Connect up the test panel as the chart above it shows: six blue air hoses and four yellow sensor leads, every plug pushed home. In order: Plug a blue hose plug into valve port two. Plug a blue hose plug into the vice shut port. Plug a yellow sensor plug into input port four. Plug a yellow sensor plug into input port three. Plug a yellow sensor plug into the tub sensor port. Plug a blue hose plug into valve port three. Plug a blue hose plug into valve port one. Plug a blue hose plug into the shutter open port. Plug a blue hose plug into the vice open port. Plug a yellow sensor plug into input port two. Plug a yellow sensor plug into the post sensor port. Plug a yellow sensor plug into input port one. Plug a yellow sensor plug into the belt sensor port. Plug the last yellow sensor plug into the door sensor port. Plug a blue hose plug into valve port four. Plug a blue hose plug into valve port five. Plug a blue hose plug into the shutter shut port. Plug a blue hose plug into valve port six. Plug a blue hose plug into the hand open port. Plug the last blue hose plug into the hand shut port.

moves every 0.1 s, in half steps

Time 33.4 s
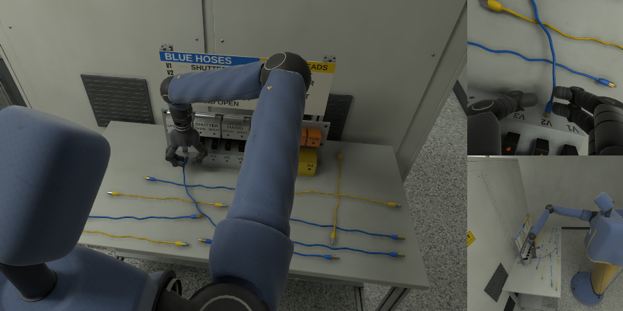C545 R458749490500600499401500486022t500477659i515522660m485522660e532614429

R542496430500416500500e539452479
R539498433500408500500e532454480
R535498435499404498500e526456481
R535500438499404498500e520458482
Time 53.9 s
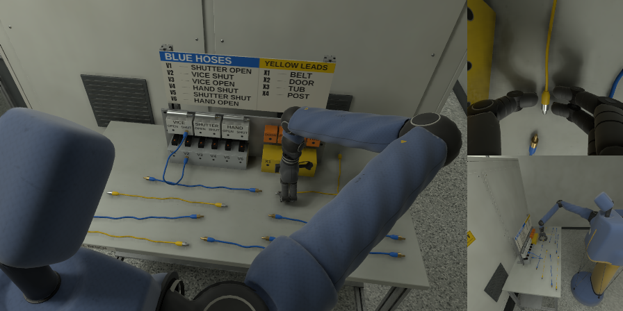C545 R551765467500600500505500400022t500477659i515522660m485521660e604625388

R499520498
R499510498
R498504496
hold
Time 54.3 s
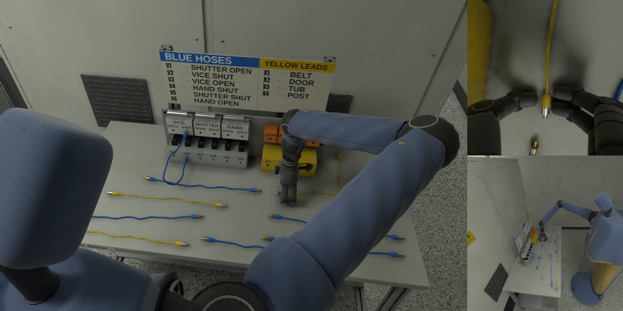C545 R551767467500600500504500400022t500477658i515522660m485521659e604627388

hold
R498502496t500504501i500496501m500496501
hold
Rt500504500i500496500m500496500
R498502496t500503500i500495500m500495500
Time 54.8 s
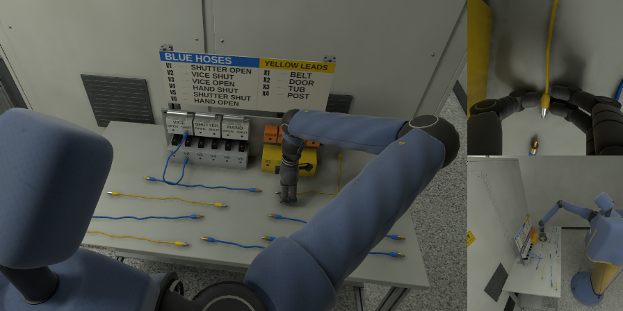C545 R551767467500600500504500400014t500481658i515518660m485517660e604627388

Rt500503500i500495500m500495500
hold
Rt500498500i500496500m500501500
Ri500495500m500502500
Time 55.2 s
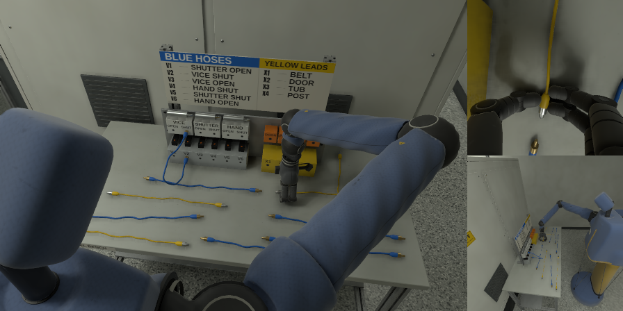C545 R551767467500600500504500400010t500482658i515514660m485515660e604627388

hold
R496500497i500496501
Rt500503499i500499499m500498500
R496496497t500511495i500493496m500492497
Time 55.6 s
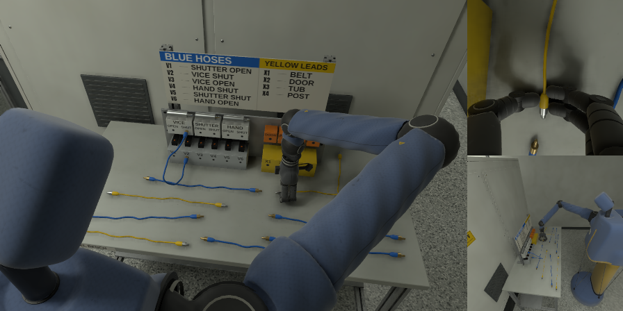C545 R551767467500600500504500400010t500481658i515511660m485516659e604627388

R498482496t500518491i500488493m500487494
R500460496t500519489i500486492m500485492
R511424494t500517490m500486493e512462480
R523396492t500513493i500489495m500489495e518450470
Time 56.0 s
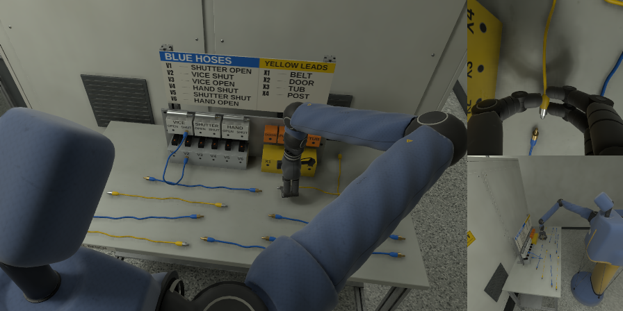C545 R553756467500600501504501400005t500484657i515510659m485514659e606623385

R535380488500504500500e526446456
R543378488498510501500t500515491i500487493m500487494e525448454
R555382488498522501500t500517489i500485491m500485492e524452453
R562384489497532499500t500518489i500484491m500484492
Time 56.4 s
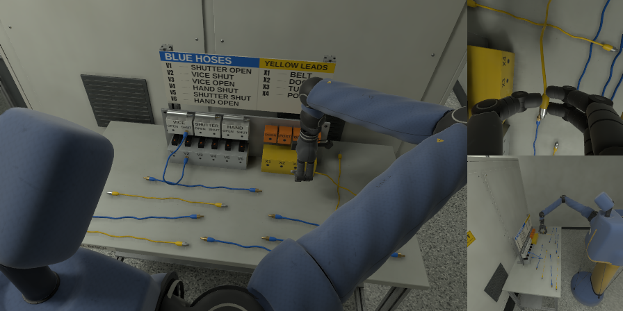C545 R564732464500600501493501400005t500484658i515510660m485514659e612611374

R565392490497540499500
R565398490499546498500
R556420490499548498500e511472469
R544444492497548499500e499464482
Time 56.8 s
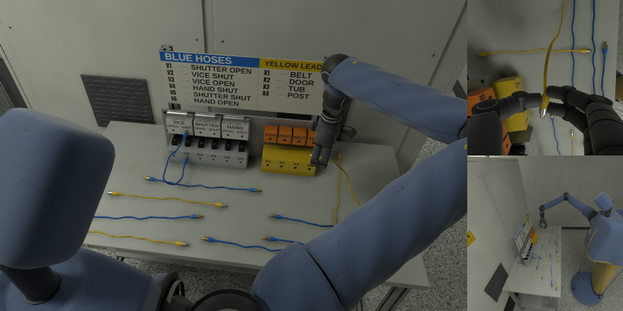C545 R577713462500600501461500408005t500484658i515510660m485514660e617604364

R532472496497554499500e496476493
R520494496499560498500e503500496
R514520497499572498500e507524501
R510540497499584498500e507536508
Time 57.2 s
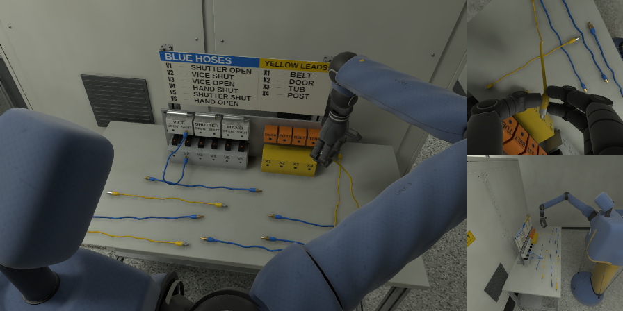C545 R582715462500600500422500437005t500484658i515510660m485514660e617603362

R504554498500584500500e506542511
R498558501502576499500e506544511
R490564503502562499500e503544514
R482574505502550499500e498546522
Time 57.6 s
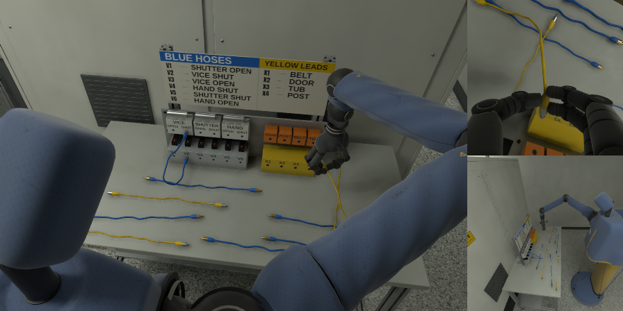C545 R581729463500600500401500484005t500484658i515510660m485514660e618611364

R473588510503542501500e495554528
R467600515504536500500e492560532
R470598516504528500500e487552534
R474586514504520500500e486552533
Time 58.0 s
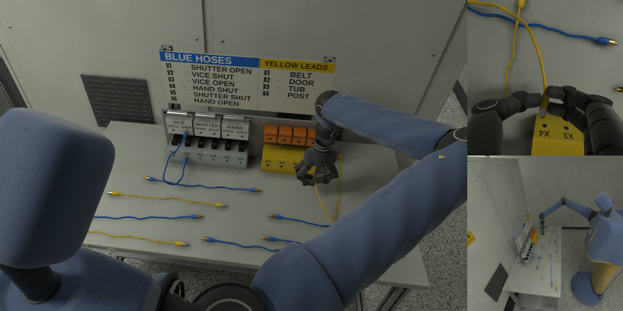C545 R575750466501600501400501509005t500484658i515510660m485514660e616621372

R484560513e493548520
R494536510503502501500e497536511
R498516505e498522505
hold
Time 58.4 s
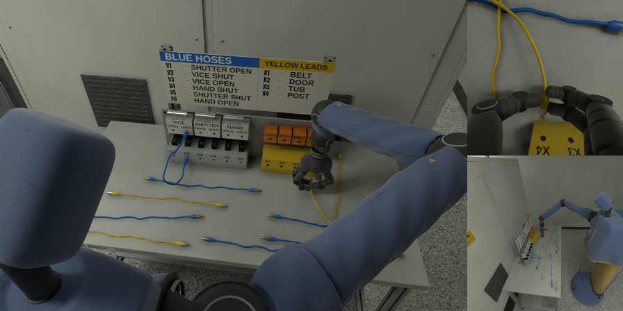C545 R574757468500600502401500511005t500484658i515510660m485513660e614628375

R497496499502500499500
hold
hold
hold
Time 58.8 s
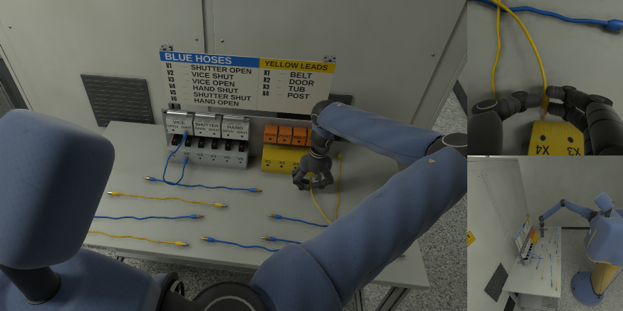C545 R574757468501600503401500512005t500484658i515510660m485514660e615628375

R498494513500498500500
R498494526498496501500
R497496533498496501500
R501496531497496499500
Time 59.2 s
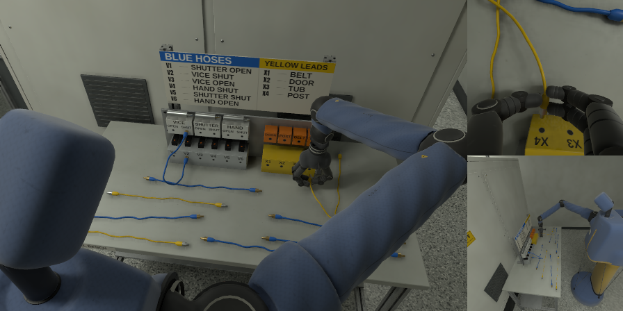C545 R575757474500600502400500509005t500484658i515510660m485514660e612628378

R500496530497496499500
R499496528500496500500
R500496521500496500500
R499496512
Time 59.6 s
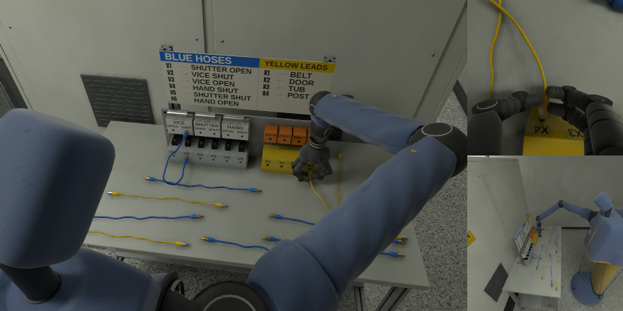C545 R575757480500600500400500506005t500484658i515510660m485513660e608629383

R499496507
R499496507
R499494507
R499496507
